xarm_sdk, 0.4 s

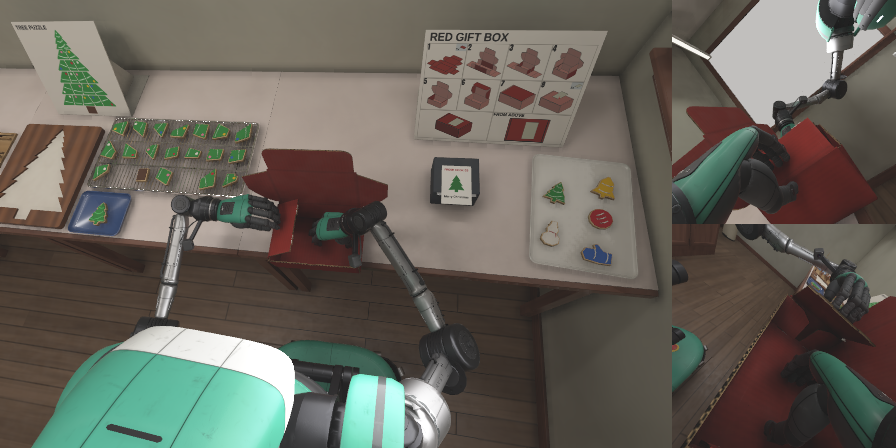R 461 -45 817, 1 1 -100, 5 100 1, 64, tips 15 6 124, 21 85 125, 4 85 125, -13 87 122, -27 89 109. L 466 113 899, 1 -70 -72, 0 72 -70, 30, tips 15 -25 124, 21 -71 126, 4 -69 125, -13 -70 122, -27 -72 109. Base. Camera 149 -210 1764, 36 16 -92, 13 -98 -12
right.set_servo_cartesian([460.8, -44.9, 816.7, 179.4, 0.7, 177.2])
right.set_gripper_position(565)
right.move_thumb(15.1, 6.4, 123.6)
right.move_index(20.8, 84.9, 125.2)
right.move_middle(4.2, 85.3, 124.7)
right.move_ring(-12.9, 86.6, 121.5)
right.move_little(-27.5, 89.3, 109.2)
left.set_servo_cartesian([465.8, 112.6, 899.4, -135.8, 0.8, -179.6])
left.set_gripper_position(266)
left.move_thumb(15.2, -24.9, 123.9)
left.move_index(20.7, -70.6, 125.6)
left.move_middle(4.3, -69.3, 125.1)
left.move_ring(-12.9, -70.0, 122.0)
left.move_little(-27.3, -71.5, 109.0)
base.move(0.0, 0.0, 0.0)

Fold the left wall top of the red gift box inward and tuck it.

right.set_servo_cartesian([459.8, -46.5, 802.4, 179.3, 0.2, 177.3])
right.set_gripper_position(548)
right.move_thumb(15.4, 8.5, 124.1)
right.move_index(21.0, 84.9, 125.9)
right.move_little(-27.3, 89.6, 108.7)
left.set_servo_cartesian([468.0, 107.3, 892.4, -144.8, 2.6, -179.1])
left.set_gripper_position(270)
left.move_thumb(15.4, -24.8, 123.9)
left.move_index(21.0, -71.4, 125.5)
left.move_middle(4.3, -70.0, 125.1)
left.move_ring(-12.8, -70.0, 122.0)
left.move_little(-27.4, -71.7, 109.0)
